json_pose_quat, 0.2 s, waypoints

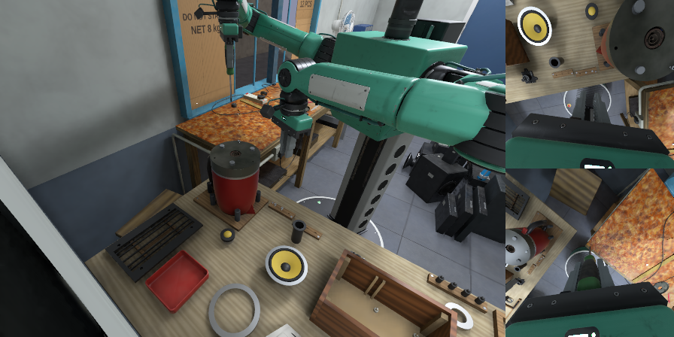R 498 -295 402, 0 -1 -100, -26 -97 1, 29. L 485 78 245, 0 0 -100, 4 -100 0, 15. Base. Camera 837 516 602, -39 -69 -61, -88 46 4
{"right": {"position": [0.498, -0.295, 0.402], "rotation": [0.003, 0.992, -0.129, -0.001], "gripper": 0.029}, "left": {"position": [0.485, 0.078, 0.245], "rotation": [0.000, 1.000, 0.018, 0.002], "gripper": 0.015}, "base": [0.000, 0.000, 0.000]}

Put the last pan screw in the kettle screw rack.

{"right": {"position": [0.499, -0.296, 0.402], "rotation": [0.002, 0.992, -0.129, -0.001], "gripper": 0.000}, "left": {"position": [0.510, 0.041, 0.260], "rotation": [0.001, 0.996, -0.089, 0.001]}}
